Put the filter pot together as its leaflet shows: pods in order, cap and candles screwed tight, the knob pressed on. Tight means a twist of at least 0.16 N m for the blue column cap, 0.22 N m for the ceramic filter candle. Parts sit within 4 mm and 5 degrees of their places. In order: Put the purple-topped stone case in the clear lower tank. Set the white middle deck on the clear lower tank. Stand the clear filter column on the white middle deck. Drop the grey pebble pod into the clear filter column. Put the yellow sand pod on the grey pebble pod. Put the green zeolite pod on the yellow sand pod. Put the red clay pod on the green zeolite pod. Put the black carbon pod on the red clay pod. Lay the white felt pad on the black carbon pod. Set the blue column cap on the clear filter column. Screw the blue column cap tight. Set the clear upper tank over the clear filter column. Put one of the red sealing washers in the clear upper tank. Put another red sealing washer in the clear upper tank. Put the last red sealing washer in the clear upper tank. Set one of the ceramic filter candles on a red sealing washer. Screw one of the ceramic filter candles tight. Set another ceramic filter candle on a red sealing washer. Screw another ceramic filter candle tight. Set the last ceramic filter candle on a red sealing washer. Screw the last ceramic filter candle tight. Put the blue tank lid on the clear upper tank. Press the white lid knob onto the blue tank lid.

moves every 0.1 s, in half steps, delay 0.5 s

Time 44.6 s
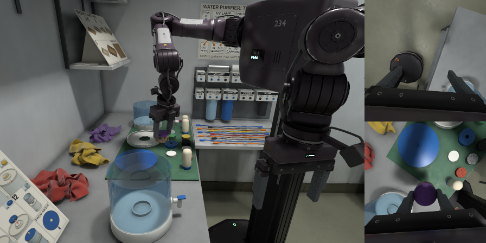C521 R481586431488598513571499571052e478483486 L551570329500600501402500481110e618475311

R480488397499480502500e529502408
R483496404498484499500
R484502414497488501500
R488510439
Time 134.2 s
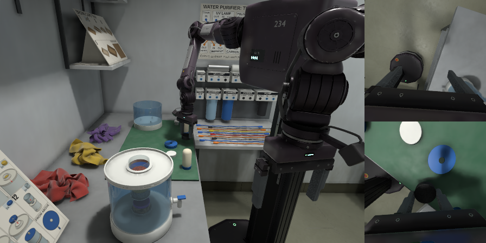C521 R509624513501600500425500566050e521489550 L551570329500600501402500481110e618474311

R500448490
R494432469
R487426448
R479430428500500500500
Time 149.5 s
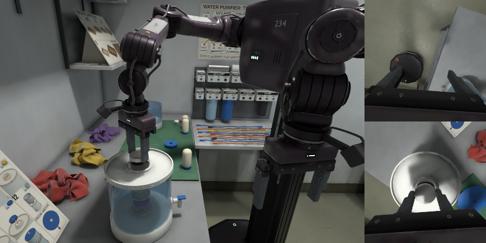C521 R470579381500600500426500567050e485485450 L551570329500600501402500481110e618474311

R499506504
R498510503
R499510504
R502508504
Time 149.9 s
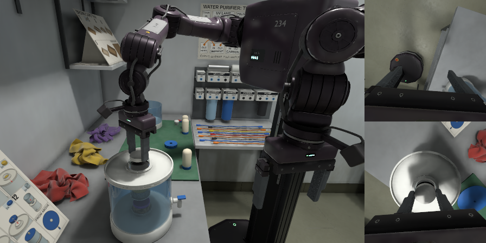C521 R470579381500600500426500567050e485485450 L551570329500600501402500481110e618474311

hold
hold
R501498503
hold
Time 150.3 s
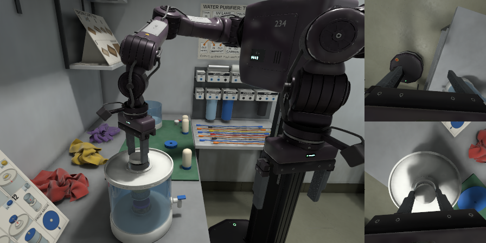C521 R469581381500600500426500567050e485486450 L551570329500600501402500481110e618474311

R501498503500500500515
R502498504500500500511
hold
hold
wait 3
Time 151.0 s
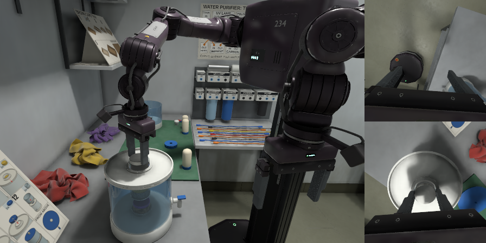C521 R469582381500600500426500567050e485486449 L551570329500600501402500481110e618474311

hold
hold
R503486517
R505476532
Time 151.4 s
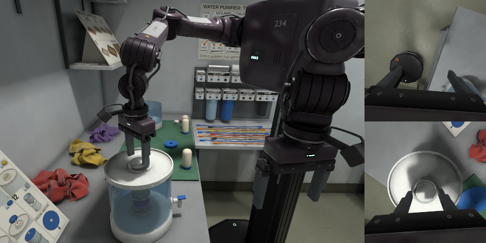C521 R469582381500600500426500567061e485486450 L551570329500600501402500481110e618474311

R508480559
R513490584500500500525
R513498598
R514506604500498500500e485490586
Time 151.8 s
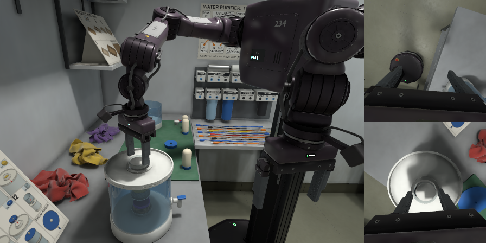C521 R470581382500600500426500567061e484485451 L551570329500600501402500481110e618474311

R517512606
R518514604501498498500
R517520603501498498500
R514522604500498500500
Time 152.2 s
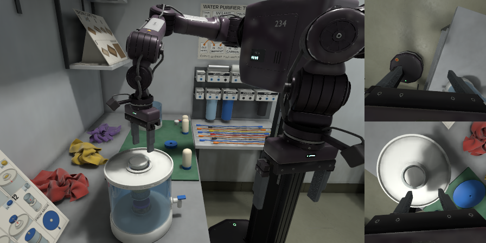C521 R472578398500600500426500567061e479483468 L551570329500600501402500481110e618474311

R514524604500498500500
R515524602501498498500
R516526601501496498500
R516528601
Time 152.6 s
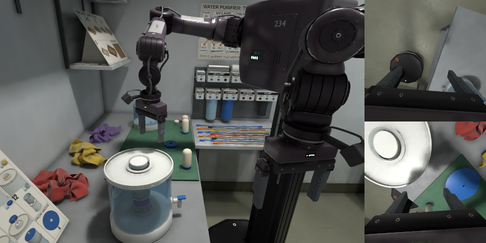C521 R475582421500600500425500566086e478482489 L551570329500600501402500481110e618474311

R516530601500498500500
R516530601500498500500
R515532599
R516534598500498500500
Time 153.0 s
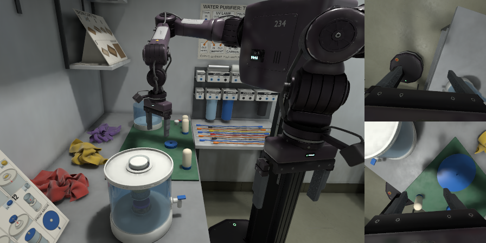C521 R478587443500600500423500564086e483485510 L551570329500600501402500481110e618474311

R516536598
R515538595502498501500
R515540595
R516544593500498500500
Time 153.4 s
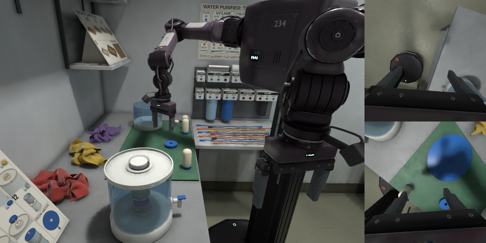C521 R482594465500600500423501563086e495490529 L551570329500600501402500481110e618474311

R514552589e545500530
R511558583e523496516
R509564564e497498501
R507568546e477504487
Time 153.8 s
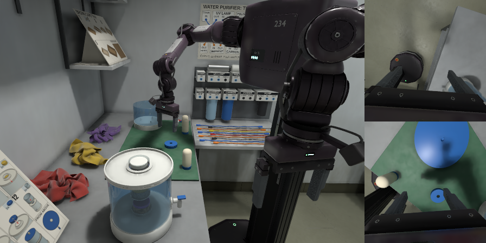C521 R485603487500600500422500562086e511493544 L551570329500600501402500481110e618474311

R505556525
R503540509
R503520502
hold
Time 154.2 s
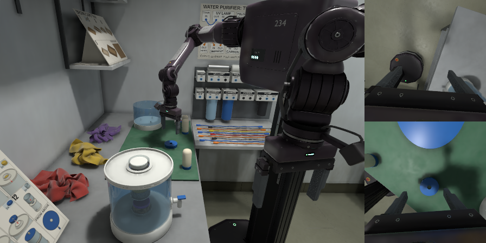C521 R488616505501600500421501561086e517493547 L551570329500600501402500481110e617474311

hold
R503498499
hold
R501510498
